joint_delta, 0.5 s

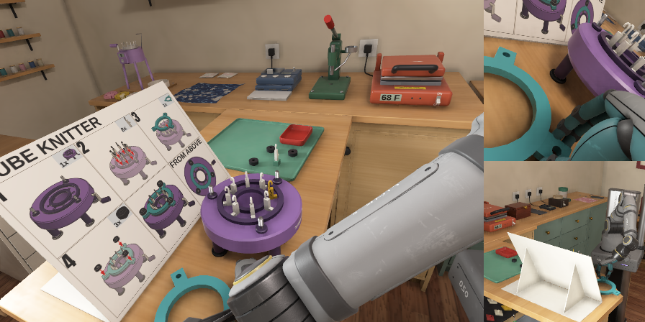R joints -33 32 -12 95 -39 59 125, 526 72 24, 15 1 -99, 22 -97 2, 17, tips 15 24 104, 19 54 106, 5 54 105. Torso joints 539. Base. Camera 439 299 425, 23 -82 -52, -97 -20 -11

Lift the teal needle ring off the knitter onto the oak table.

R499512498505497486512485t505543473i497468483m499484492
